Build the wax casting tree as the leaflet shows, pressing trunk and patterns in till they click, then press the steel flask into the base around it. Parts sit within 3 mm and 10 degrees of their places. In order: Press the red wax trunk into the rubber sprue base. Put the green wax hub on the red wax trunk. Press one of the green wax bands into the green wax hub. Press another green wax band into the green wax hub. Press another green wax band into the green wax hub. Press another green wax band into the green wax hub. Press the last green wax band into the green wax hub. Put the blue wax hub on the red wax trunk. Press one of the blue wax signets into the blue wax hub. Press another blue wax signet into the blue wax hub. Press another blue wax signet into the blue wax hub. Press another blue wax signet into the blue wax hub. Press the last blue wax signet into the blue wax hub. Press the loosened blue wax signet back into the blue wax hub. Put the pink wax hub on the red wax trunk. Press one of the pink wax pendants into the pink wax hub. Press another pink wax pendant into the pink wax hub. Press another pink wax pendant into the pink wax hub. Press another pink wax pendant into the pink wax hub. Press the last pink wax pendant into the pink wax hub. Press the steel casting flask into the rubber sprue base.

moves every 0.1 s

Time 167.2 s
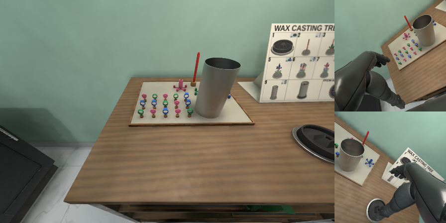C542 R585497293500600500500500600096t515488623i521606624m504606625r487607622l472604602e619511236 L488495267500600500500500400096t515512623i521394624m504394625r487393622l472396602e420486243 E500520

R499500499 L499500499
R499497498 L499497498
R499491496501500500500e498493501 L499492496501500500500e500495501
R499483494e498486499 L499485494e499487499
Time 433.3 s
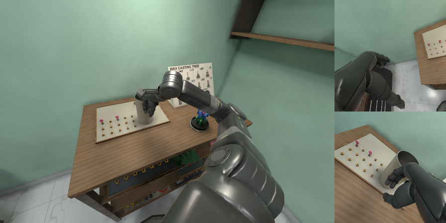C540 R482593351488599494444498583018t515530624i523564626m506563625r490540566l479539560e576580335 L431507269500600499575500434096t515512623i521394624m504394625r487393622l472396602e409500200 E451537

R446510493498504503500
R445511496498503503500
R446514500498503503500
R448515504499504503500
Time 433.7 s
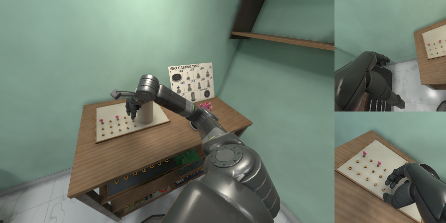C540 R461597350484598491448500586018t515530624i523564626m506563625r490540566l479539560e552590339 L431507269500600499575500434096t515512623i521394624m504394625r487393622l472396602e410500199 E451537

R449516508499505503500
R450516511499504503500
R450517513498504503500
R450517515498504503500
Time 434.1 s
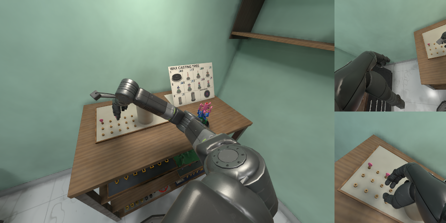C540 R443603354481598490453500588018t515530624i523564626m506563625r490540566l479539560e534595338 L431507269500600499575500434096t515512623i521394624m504394625r487393622l472396602e410500200 E451537

R450516516499504504500
R451516517499504503500
R452516518
R455516518
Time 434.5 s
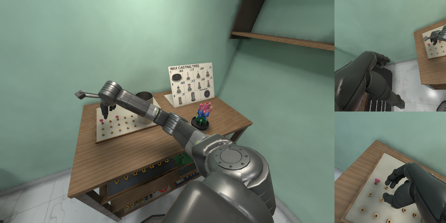C540 R423609361478597488457501590018t515530624i523564626m506563625r490540566l479539560e517595335 L431507269500600499575500434096t515512623i521394624m504394625r487393622l472396602e410500200 E451537

R461515517
R473515513
R486516507
R496515502
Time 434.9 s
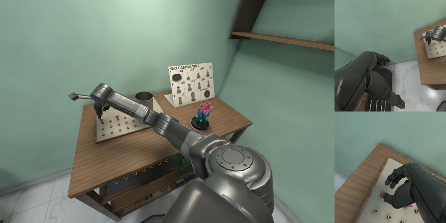C540 R411615366478597489457501590018t515530624i523564626m506563625r490540566l479539560e507593332 L431507269500600499575500434096t515512623i521394624m504394625r487393622l472396602e410500200 E451537

hold
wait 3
R501500499
hold
R501500499
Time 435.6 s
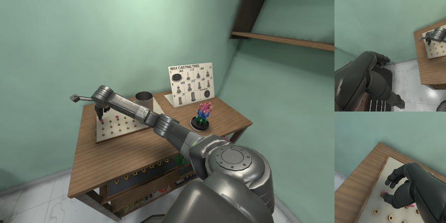C540 R411617367477597489457500590018t515530624i523564626m506563625r490540566l479539560e508595331 L431507269500600499575500434096t515512623i521394624m504394625r487393622l472396602e410500200 E451537

R501500499
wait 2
R500506498500500501500
R500513497
R500517497
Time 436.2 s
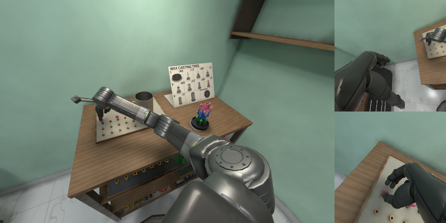C540 R411619367477597489457500590018t515530624i523564626m506563625r490540566l479539560e508596331 L431507269500600499575500434096t515512623i521394624m504394625r487393622l472396602e410500200 E451537

R500515497
R501510498
hold
hold
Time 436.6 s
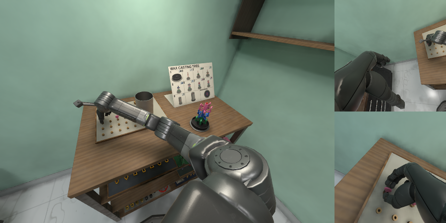C540 R411624366476597489457500590018t515530624i523564626m506563625r490540566l479539560e509598330 L431507269500600499575500434096t515512623i521394624m504394625r487393622l472396602e410500200 E451537

Rt500502500i500497500m500498500
Rt500504500i500495500m500495500
Rt500504500i500495500
Rt500504500i500494500m500495500
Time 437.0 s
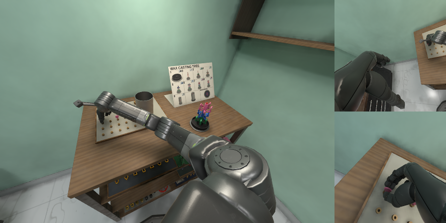C540 R411624366476597489457500590011t515534624i523559626m506559625r490540566l479539560e509598330 L431507269500600499575500434096t515512623i521394624m504394625r487393622l472396602e410500200 E451537

Rt500504500i500494500m500495500
Ri500494500m500495500
Rt499504500i500495499m500495500
Rt500501500i500498499m500499500
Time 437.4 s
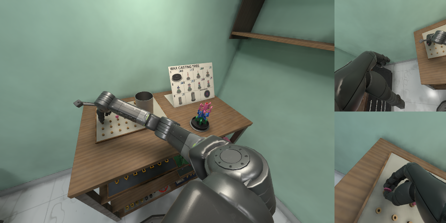C540 R411624366476597489457500590003t515536625i524553626m506554626r490540566l479539560e509598330 L431507269500600499575500434096t515512623i521394624m504394625r487393622l472396602e410500200 E451537

Rt500506498i499497499m500499499r500500499l500500499
Rt501511496i499496498m500497497r500500497l501500497
R500498498t501512496i499495498m500495497
R500492498i499494498r500500497l501501497
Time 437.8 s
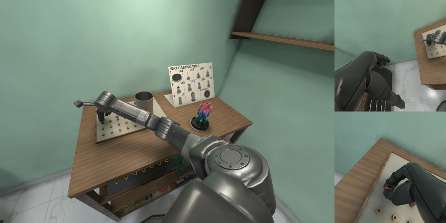C540 R411624366476597489457500590001t515538624i524553625m507554625r490540563l479539557e509598330 L431507269500600499575500434096t515512623i521394624m504394625r487393622l472396602e410500200 E451537

R500484498i498493498m499494498r500500497l501501497
R500480498r500500497
R500481499r500500497l500500498
R501488499
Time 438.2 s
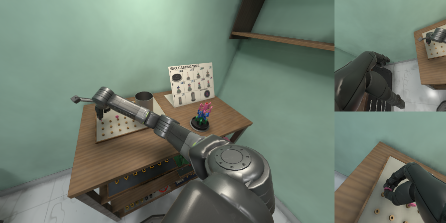C540 R411617366476597489457500590001t515538624i524553626m506554625r490540560l479540554e508595331 L431507269500600499575500434096t515512623i521394624m504394625r487393622l472396602e410500200 E451537

Rr500501497l500500498
hold
hold
R503491497r499501499l500501499
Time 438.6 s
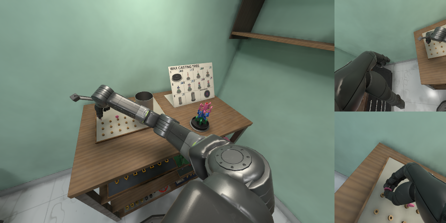C540 R411616366476597489457500590001t515537624i524553626m506554625r491541557l479540552e508595331 L431507269500600499575500434096t515512623i521394624m504394625r487393622l472396602e410500200 E451537

R507481495
R519472491
R531469488r500502499l500501499
R542469486
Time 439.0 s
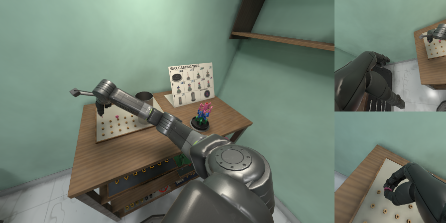C540 R418607364476597489457500590001t515537624i524553626m506554625r490542557l478541551e512594334 L431507269500600499575499434096t515512623i521394624m504394625r487393622l472396602e410500200 E451537

R546469486
R549470486500499500500e533495511
R551471488500498500500
R552473491500497500500
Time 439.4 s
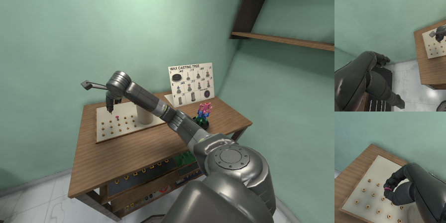C540 R436596359475596490456499590001t515537624i524553626m506554625r490543556l478542551e526593338 L431507269500600499575500434096t515512623i521394624m504394625r487393622l472396602e410500200 E451537

R553475493499496499500
R552476495499495499500
R553476497500495500500
R554477499500495500500
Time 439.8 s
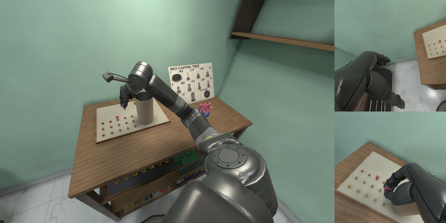C540 R456586358476596488451498587001t515538624i524553626m506554625r490543556l478542551e542590341 L431507269500600499575499434096t515512623i521394624m504394625r487393622l472396602e410500199 E451537

R555479502500495500500
R556480504500495500500
R556481507500495500500
R556483510500495500500
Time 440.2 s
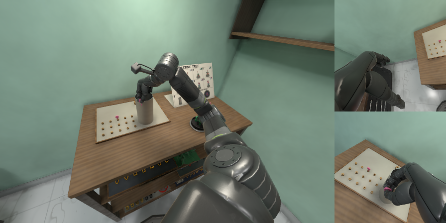C540 R475579359476596488447498585001t515538624i524553626m506554625r490543556l478542551e561585339 L431507269500600499575499434096t515512623i521394624m504394625r487393622l472396602e409500199 E451537

R555485512500495500500
R555487514500496500500
R554489515500496500500e523505487
R555491517500495500500e513510489
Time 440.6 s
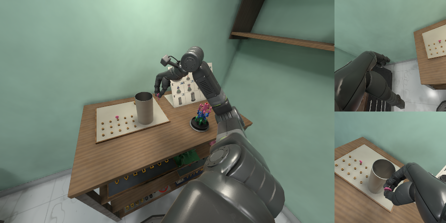C540 R496573365477596486442497581001t515538624i524553626m506554625r490543556l478542551e577584334 L431507269500600499575500434096t515512623i521394624m504394625r487393622l472396602e409501200 E451537

R555493519500495500500e514506489
R554495521500495500500e518499489
R554497521500496500500e518496490
R554500520500496500500e516497491
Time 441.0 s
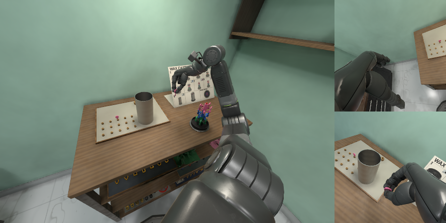C540 R517571373477596485436497577001t515538624i524553626m506554625r490543556l478542551e583586329 L431507269500600499575500434096t515512623i521394624m504394625r487393622l472396602e409501199 E451537

R554502520500496500500e515496491
R555506518501495499500e515494491
R555509516501495499500e516493490
R555514511501496500500e515497489
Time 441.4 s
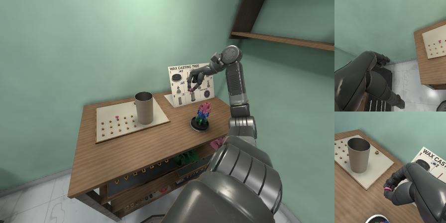C540 R541573381477596483431496572001t515538624i524553626m506554625r490543556l478542551e588585325 L431507269500600499575500434096t515512623i521394624m504394625r487393622l472396602e409500199 E451537

R552519507500496500500e516498487
R546526502500496500500e517502483
R536531498500496499500e512507484
R522531497e506512486
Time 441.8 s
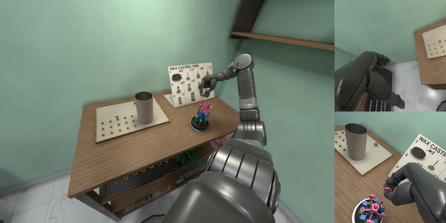C540 R559582383477596482427496569001t515538624i524553626m506554625r490543556l478542551e594587318 L431507269500600499575500434096t515512623i521394624m504394625r487393622l472396602e409500199 E451537

R509526497
R502516498500499500500
hold
hold
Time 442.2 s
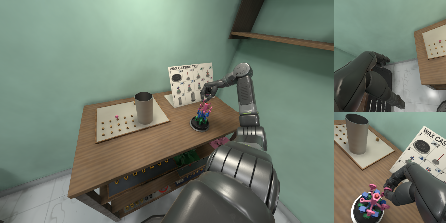C540 R561590383478596482426496567001t515538624i524553626m506554625r490543556l478542551e595591315 L431507269500600499575500434096t515512623i521394624m504394625r487393622l472396602e409501199 E451537

hold
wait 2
R499499498
hold
hold
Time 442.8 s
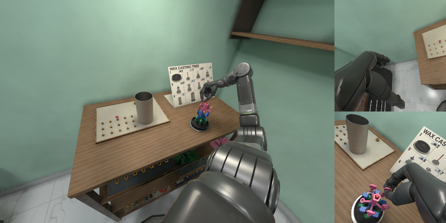C540 R561589383478596482426496567001t515538624i524553626m506554625r490543556l478542551e595591316 L431507269500600499575500434096t515512623i521394624m504394625r487393622l472396602e409501199 E451537

hold
R500501497501501500500
R500503496501501501500
R500506497
R500508498
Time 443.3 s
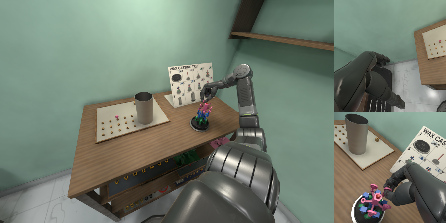C540 R561591383477596483427495568001t515538624i524553626m506554625r490543556l478542551e594593315 L431507269500600499575500434096t515512623i521394624m504394625r487393622l472396602e409501199 E451537

R500509498
R500508498
R500505498
hold
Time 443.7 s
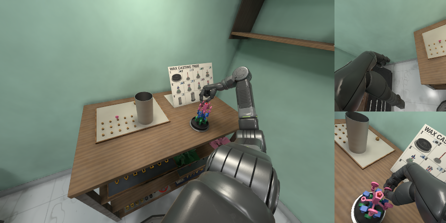C540 R561593383477596483427495568001t515538624i524553626m506554625r490543556l478542551e594594314 L431507269500600499575500434096t515512623i521394624m504394625r487393622l472396602e409501200 E451537

R501500498
R501498498
R500497498t502511496
R500498498
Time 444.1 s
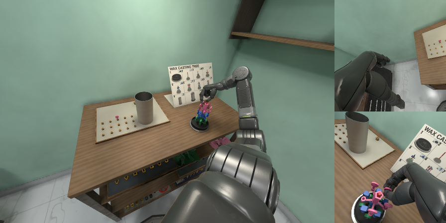C540 R561593383477596483427495568001t515538624i524553626m506554625r490543556l478542551e594594314 L431507269500600499575500434096t515512623i521394624m504394625r487393622l472396602e409501200 E451537

hold
hold
Rt501508498i499495498m500496498
Rt500503499i500498499m500499499
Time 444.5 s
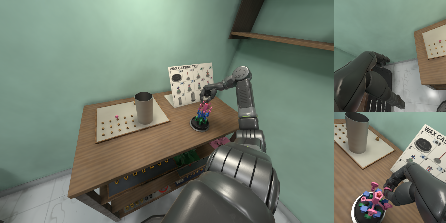C540 R561593382477596483427495568001t515537624i524553626m506554625r490543556l478542551e594594314 L431507269500600499575500434096t515512623i521394624m504394625r487393622l472396602e409501199 E451537

Rt500499500i500501500m500501500
Rt500499500i500502500m500501500
Rt500498500m500502500
Rt500498500i500502500m500503500
Rt500497500i500503500m500503500
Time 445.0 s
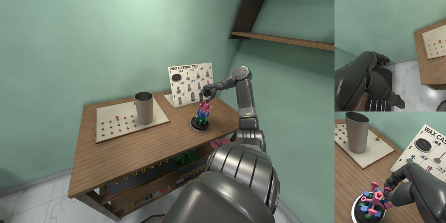C540 R561593382477596483427495568006t515535624i524555626m506556625r490543556l478542551e594594314 L431507269500600499575500434096t515512623i521394624m504394625r487393622l472396602e409501199 E451537

Rt500499500i500505500m500503500r500499502l500499501
Rr500498506l501498505
Rr500499505l500499504
Rm500501500l500499503
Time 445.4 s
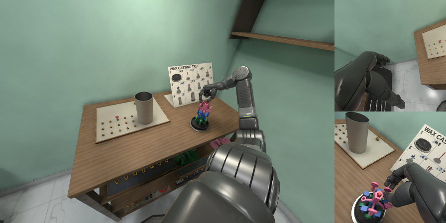C540 R561593382477596483427495568011t515533624i524560626m506559625r490541561l478540555e594594314 L431507269500600499575500434096t515512623i521394624m504394625r487393622l472396602e409501199 E451537

R500498498r500500502l500500502
R501498498r500500502
R501498498r500500502l501500502
Rr500500502
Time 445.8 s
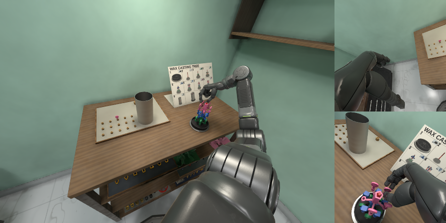C540 R561592382477596483427495568011t515534624i524560626m506560625r490541564l479540558e594594314 L431507269500600499575500434096t515512623i521394624m504394625r487393622l472396602e409501199 E451537

Rr500500502l500500502
Rl500500502
Rr500499501
Rr500499501e504495499
Re510489496
Re515484493
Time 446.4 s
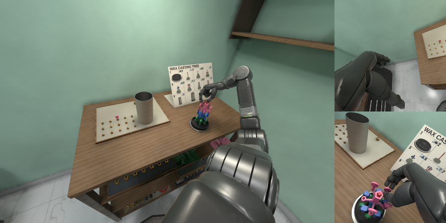C540 R561592382477596483427495568011t515534624i524560626m506560625r490540566l478539559e596592313 L431507269500600499575500434096t515512623i521394624m504394625r487393622l472396602e409500199 E451537

Re516482492
Re515481493
Re514480494
Re513480494
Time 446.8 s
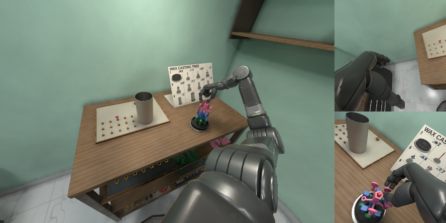C540 R561592382477596483427495568011t515534624i524560626m506560625r490540566l478540559e602586309 L431507269500600499575500434096t515512623i521394624m504394625r487393622l472396602e409501199 E451537

Re511481495
Re510480495
Re510478495
Re509478496
